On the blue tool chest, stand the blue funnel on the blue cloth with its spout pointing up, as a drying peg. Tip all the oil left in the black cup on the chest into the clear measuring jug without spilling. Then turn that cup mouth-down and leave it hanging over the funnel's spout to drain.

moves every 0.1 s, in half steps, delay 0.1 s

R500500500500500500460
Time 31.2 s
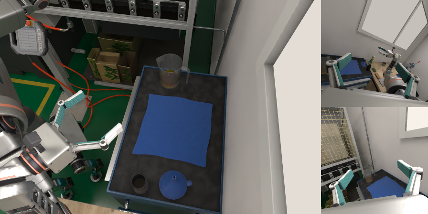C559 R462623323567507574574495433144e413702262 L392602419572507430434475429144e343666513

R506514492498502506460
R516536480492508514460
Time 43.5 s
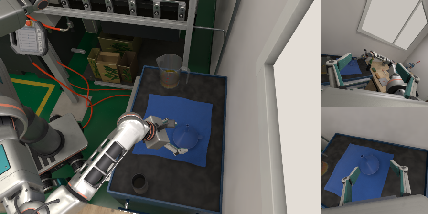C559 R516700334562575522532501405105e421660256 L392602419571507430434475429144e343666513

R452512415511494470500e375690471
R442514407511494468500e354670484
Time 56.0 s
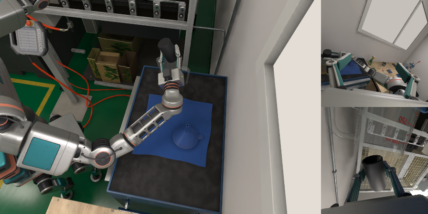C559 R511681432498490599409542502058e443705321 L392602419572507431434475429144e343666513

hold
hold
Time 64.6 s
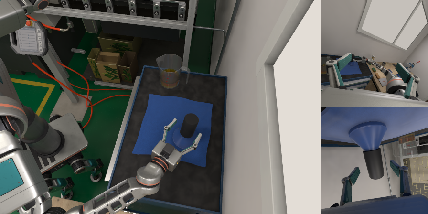C559 R525703345556519581418501557105e412694257 L392602419571507430434475429144e343666513

R459412445484500510500e471452465
R465418447486500510500
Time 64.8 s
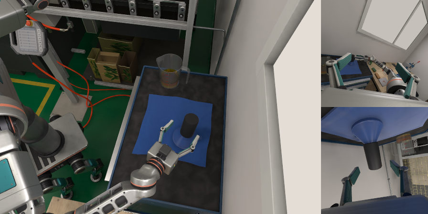C559 R521696340555525580418500557105e409688253 L392602419571507430434475429144e343666513

R473430457488500510500
R479444467490500508500
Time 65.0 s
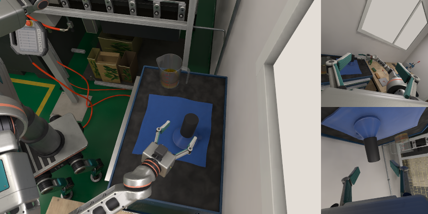C559 R518688335554530578418501557105e407684250 L392602419571507430434475429144e343666513

R486466480
R494484490
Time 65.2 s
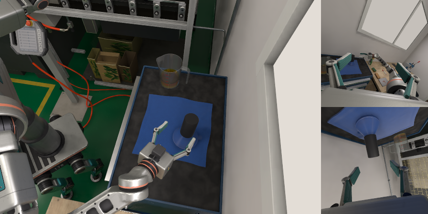C559 R516683332554534577418500557105e406682249 L392602419572507430434475429144e343666513

hold
hold
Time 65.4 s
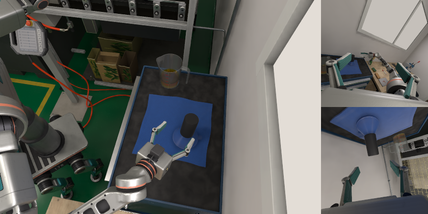C559 R515681331553536577418500557105e406682249 L392602419572507430434475429144e343666513

hold
hold
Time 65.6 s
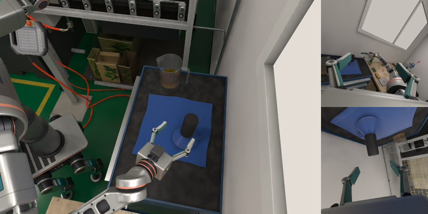C559 R515681331553536577418500557105e406682249 L392602419572507430434475429144e343666513

hold
hold
